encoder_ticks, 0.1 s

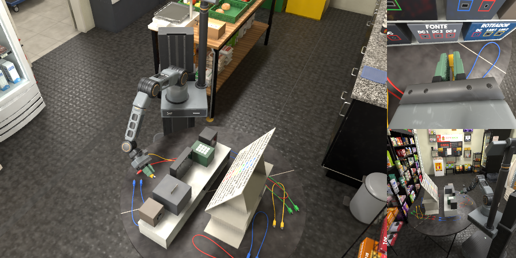R joints 30 63 79 82 59 27, 636 -146 122, 62 62 -48, 78 -57 26, 12. Torso joints 520. Base. Camera 1686 43 1535, -70 3 -72, 3 100 1
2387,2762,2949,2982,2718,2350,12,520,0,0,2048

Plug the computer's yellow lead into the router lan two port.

2356,2764,2945,2982,2716,2353,0,520,-3,0,2023
